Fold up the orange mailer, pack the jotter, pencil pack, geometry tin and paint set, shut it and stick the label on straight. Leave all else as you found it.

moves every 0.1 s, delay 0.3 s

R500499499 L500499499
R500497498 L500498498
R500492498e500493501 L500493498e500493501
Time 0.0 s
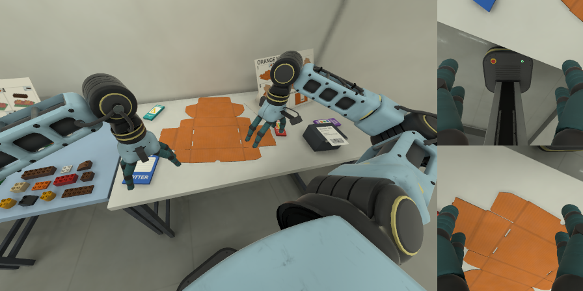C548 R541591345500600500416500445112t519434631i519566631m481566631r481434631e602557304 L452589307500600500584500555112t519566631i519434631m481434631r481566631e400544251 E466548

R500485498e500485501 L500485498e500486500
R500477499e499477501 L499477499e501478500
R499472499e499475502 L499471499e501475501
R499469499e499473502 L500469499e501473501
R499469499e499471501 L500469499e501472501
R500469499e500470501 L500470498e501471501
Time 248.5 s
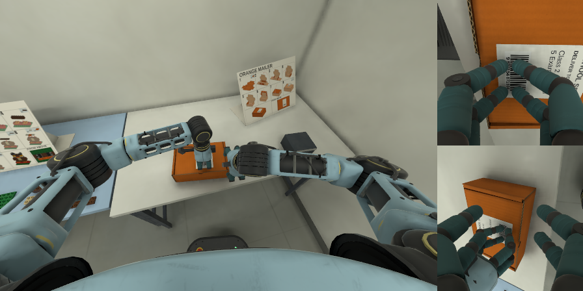C554 R511622317486588546514547413059t519462632i519537631m481538631r481462631e594586286 L484642328500600501491499600003t519510631i519490631m481490631r481510631e417579291 E496554

L457466485t501515499i500485500m500485500r500517499
L446470482t501500501i500498501m500498501r500502501
L441471481t500495502m500502501r500496501
L439472482t500496501
L438472482e452478464
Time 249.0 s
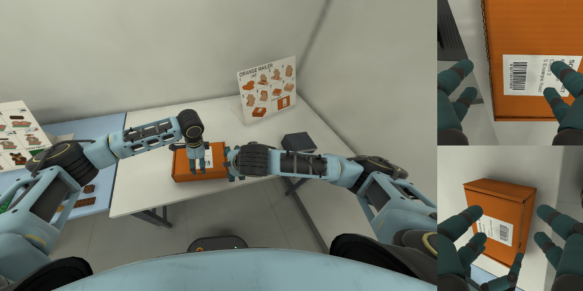C554 R511622317486588546514547413059t519462632i519537631m481538631r481462631e593586285 L476632325500600500491500600087t518554629i519451630m481450630r481552630e409576288 E496554

L438471481
L448476483
L467484488
L485493494
hold
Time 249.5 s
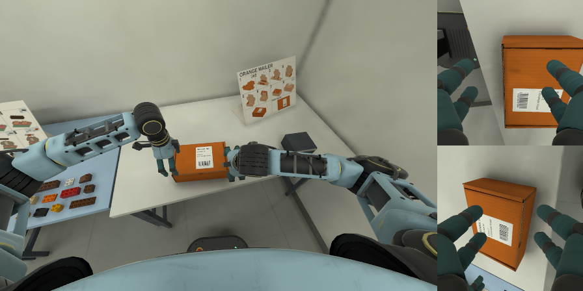C554 R511622317486588546514547413059t519462632i519537631m481538631r481462631e594586286 L452621318500600501491499600081t518548631i519452631m481451631r481548631e389568274 E496554

hold
hold
hold
hold
hold
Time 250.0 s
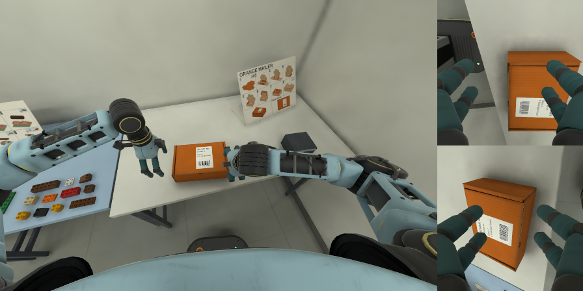C554 R511622317486588546514547413059t519462632i519537631m481538631r481462631e594586286 L443617316500600500491500600081t519548631i519452631m481451631r481548631e383565269 E496554

hold
hold
hold
hold
hold
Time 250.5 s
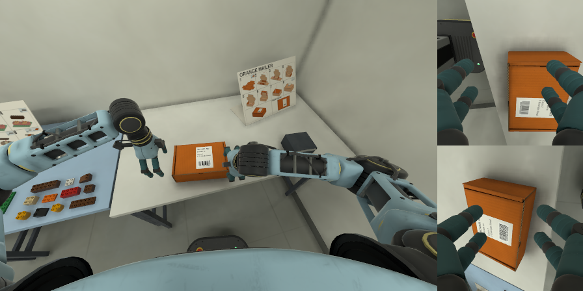C554 R511622317486588546514547413059t519462632i519537631m481538631r481462631e594586286 L443617316500600500491500600081t519548631i519452631m481451631r481548631e383565269 E496554

hold
hold
hold
hold
hold
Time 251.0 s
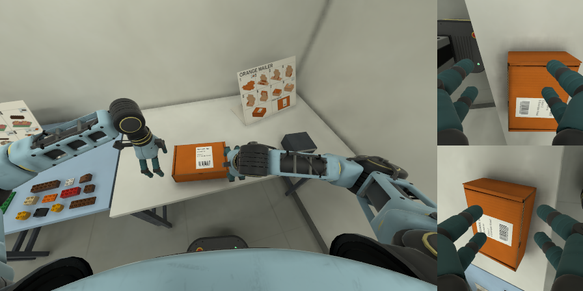C554 R511622317486588546514547413059t519462632i519537631m481538631r481462631e594586286 L443617316500600500491500600081t519548631i519452631m481451631r481548631e383565269 E496554

done
